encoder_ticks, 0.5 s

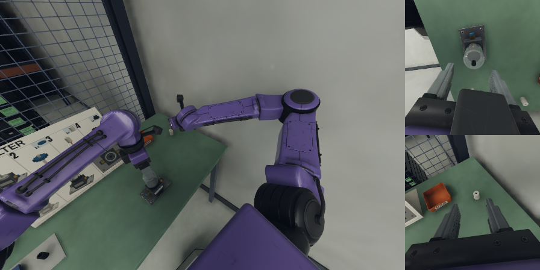R joints 132 65 46 120 -114 -65 -82, 597 -300 197, 79 -12 -60, -16 -99 -2, 48. L joints 92 4 100 81 -46 -124 -156, 460 -80 175, -1 -2 -100, 99 -11 -1, 68. Torso joints 772. Base. Camera 112 -55 612, 54 -47 -69, -66 -75 0
3550,2784,2573,3419,754,1305,1116,48,3096,2097,3186,2973,1528,642,277,68,772,0,0,2048

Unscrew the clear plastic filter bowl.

3551,2771,2574,3415,752,1306,1114,48,3082,2085,3193,2970,1517,622,208,68,770,0,0,2048
